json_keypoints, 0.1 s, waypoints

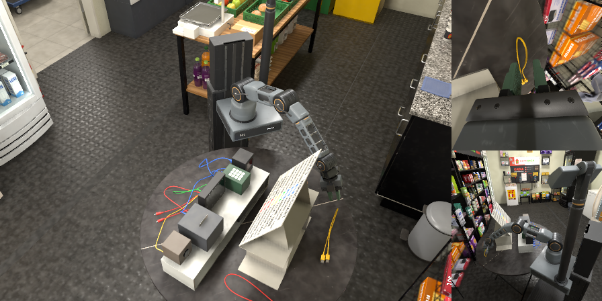R 705 222 120, 46 17 -87, 49 76 42, 24. Base. Camera 1545 -642 1535, -66 24 -72, 33 94 1
{"arm": {"points": [649.6, 201.3, 224.1, 694.5, 205.2, 110.8, 716.2, 238.7, 129.0]}, "base": [0.0, 0.0, 0.000]}

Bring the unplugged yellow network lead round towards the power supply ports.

{"arm": {"points": [656.2, 201.7, 203.5, 701.4, 205.9, 90.2, 723.2, 239.4, 108.7]}}
